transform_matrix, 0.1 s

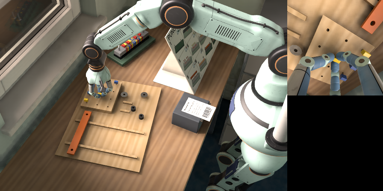R 615 140 52, -1 0 -100, 98 18 -1, 6, tips 0 -10 146, 11 5 146, -10 6 146. Base. Camera 85 963 1149, 25 -61 -75, -92 -40 1
matrix: -0.180 0.984 -0.012 0.615 0.984 0.180 -0.001 0.140 0.002 -0.011 -1.000 0.052; gripper: 0.006; thumb: 0.000 -0.010 0.146; index: 0.011 0.005 0.146; middle: -0.010 0.006 0.146
base: 0.000 0.000 0.000

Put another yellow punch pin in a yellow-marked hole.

matrix: -0.180 0.984 -0.011 0.615 0.984 0.180 -0.001 0.140 0.002 -0.011 -1.000 0.062; gripper: 0.000; thumb: 0.000 -0.006 0.143; index: 0.003 0.002 0.142; middle: -0.003 0.002 0.142
